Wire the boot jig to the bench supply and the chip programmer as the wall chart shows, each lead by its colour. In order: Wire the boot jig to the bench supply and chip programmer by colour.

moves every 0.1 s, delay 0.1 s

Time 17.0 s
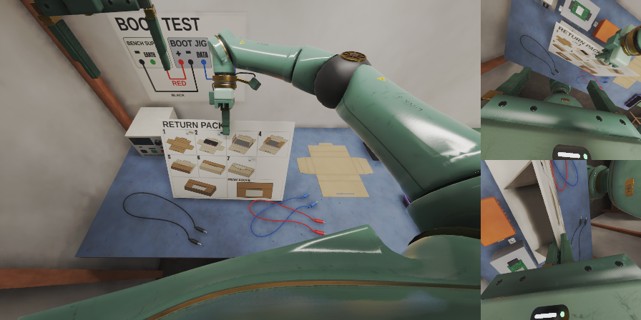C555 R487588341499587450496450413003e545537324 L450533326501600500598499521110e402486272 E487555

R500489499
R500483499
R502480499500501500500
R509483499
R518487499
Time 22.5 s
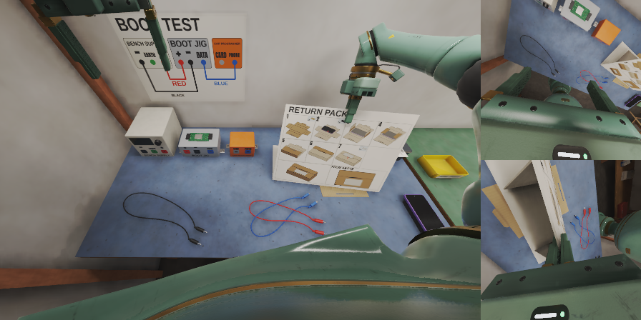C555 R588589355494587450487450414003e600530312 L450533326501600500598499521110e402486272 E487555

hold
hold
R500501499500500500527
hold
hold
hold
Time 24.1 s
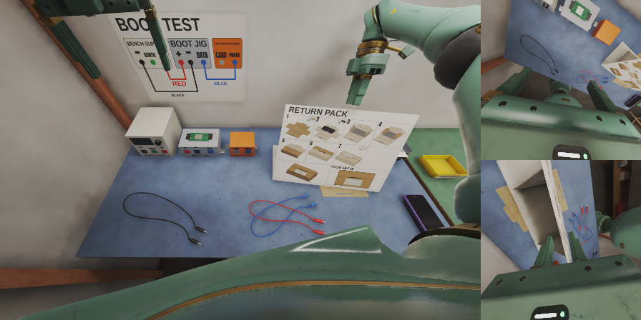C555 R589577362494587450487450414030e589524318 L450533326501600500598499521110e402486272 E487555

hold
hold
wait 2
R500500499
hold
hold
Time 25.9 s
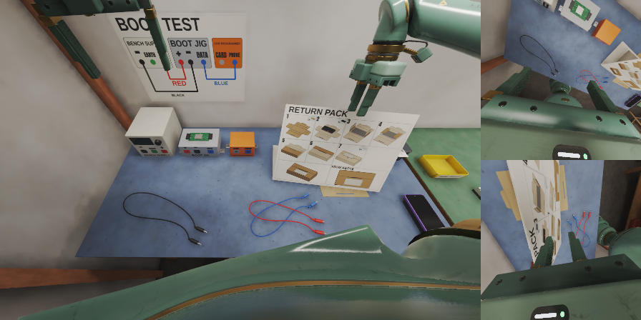C555 R580573342501596473510473404030e618524295 L450533326501600500598499521110e402486272 E487555

R483514473508490498500
R482519474508491497500
R483522475507491497500
R484523476508491497500
R484524476508491496500
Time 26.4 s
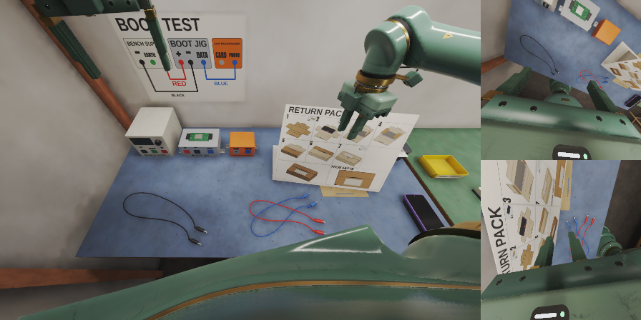C555 R571582329510599489526487404030e622529289 L450533326501600500598499521110e402486272 E487555

R484524477507491496500
R485526479506492497500
R487527481506493497500
R489530483506493497500
R490531486505494497500
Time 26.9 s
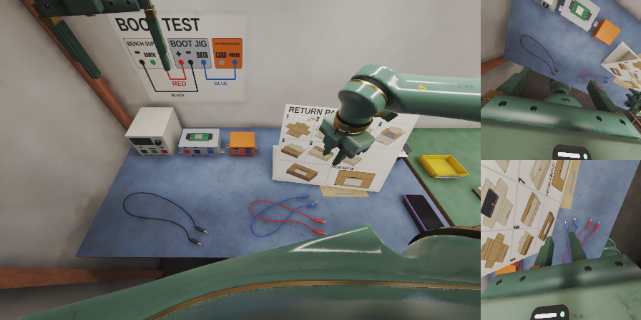C555 R564597318518598504539497408030e621533291 L450533326501600500598499521110e402486272 E487555

R492534488503495498500
R495536490503496498500
R497537491
R498537493501498499500
R499538495501498499500
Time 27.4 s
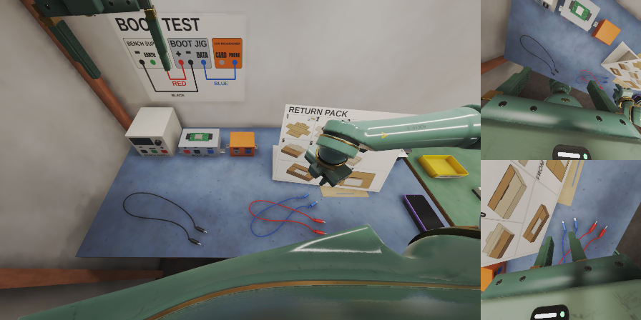C555 R560614313521597511546500411030e617539295 L450533326501600500598499521110e402486272 E487555

R500539496501498499500e491515508
R501534496501498499500
R501527497
R500520498
R500514499501499500500
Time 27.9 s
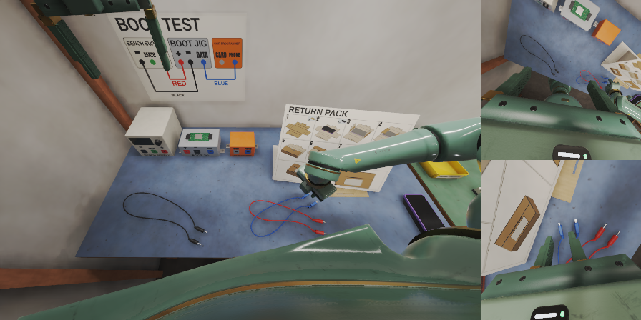C555 R561634311523596513548500412030e612548299 L450533326501600500598499521110e402486272 E487555

R500506499
R500501499500500500500
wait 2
R500500500
hold
R501501501
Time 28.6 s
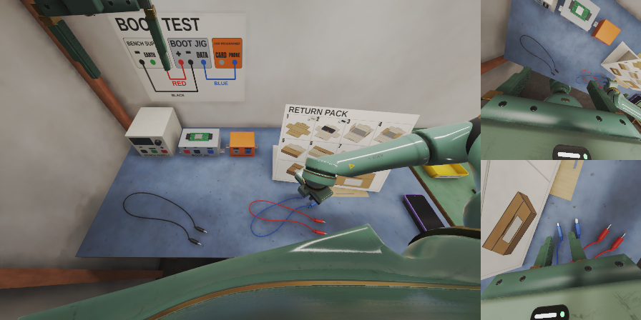C555 R561637310523596513549500413030e612549300 L450533326501600500598499521110e402486272 E487555

R501503503
R502505505
R502506506
R502508507
R502510507500501500500
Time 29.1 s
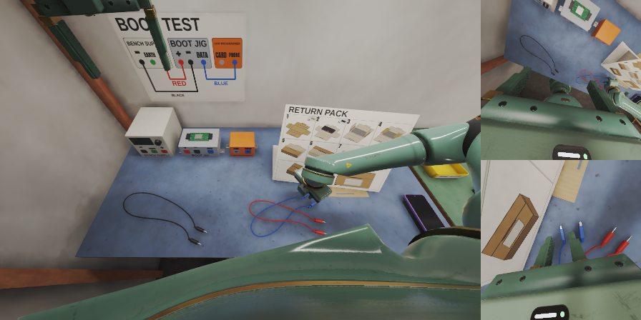C555 R562640313523596513549500413030e611550300 L450533326501600500598499521110e402486272 E487555

R502510505
R501509502
R500507501
R500506501
R500503500
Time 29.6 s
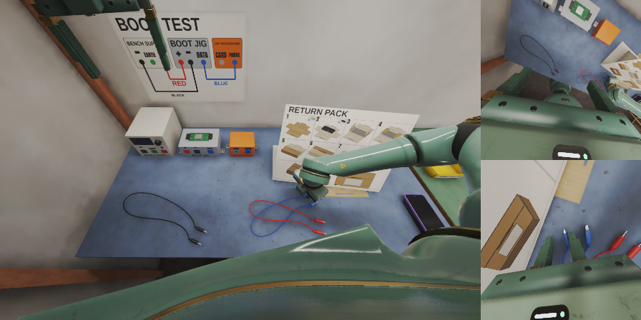C555 R562644315523596513548500412030e610552300 L450533326501600500598499521110e402486272 E487555

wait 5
R500499500
hold
hold
hold
hold
R499499501
R499499502
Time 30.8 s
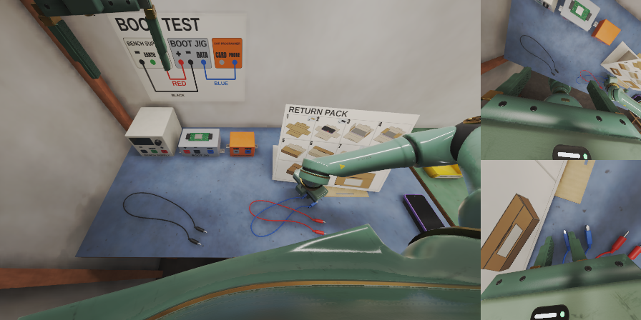C555 R562645315523596513548500412030e610553300 L450533326501600500598499521110e402486272 E487555

R498498502
R498498502
R498498502
R499498502
R499498501
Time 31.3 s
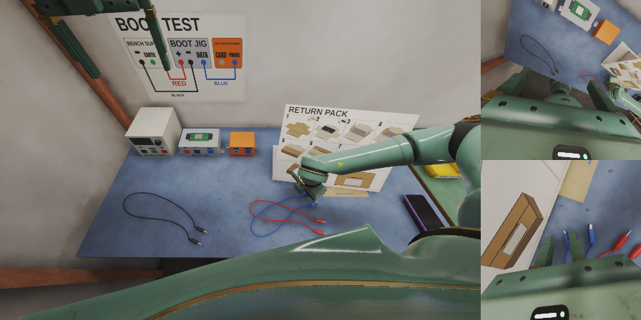C555 R561644316523596513548500412030e609552301 L450533326501600500598499521110e402486272 E487555

R499499501
hold
hold
R500499500
hold
